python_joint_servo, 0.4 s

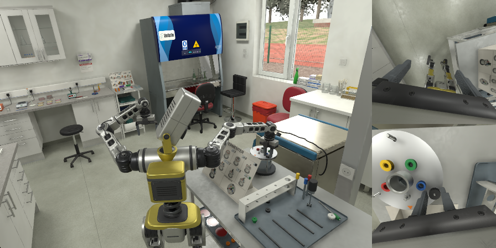R joints 95 22 98 58 81 84 150, 388 -631 164, 0 0 -100, -76 -65 0, 32. L joints 108 39 -74 98 -71 114 -115, 407 165 373, 0 0 -100, 0 -100 0, 110. Torso joints 487. Base. Camera -976 -141 1004, 92 3 -39, 1 -100 -7
right.servo_j([1.654, 0.389, 1.711, 1.013, 1.412, 1.470, 2.615])
right.gripper.move(0.032)
left.servo_j([1.877, 0.678, -1.292, 1.714, -1.241, 1.989, -2.000])
left.gripper.move(0.110)
torso.move(0.487)
base.move(0.000, 0.000, 0.000)

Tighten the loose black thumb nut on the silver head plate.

right.servo_j([1.668, 0.389, 1.715, 1.015, 1.395, 1.469, 2.299])
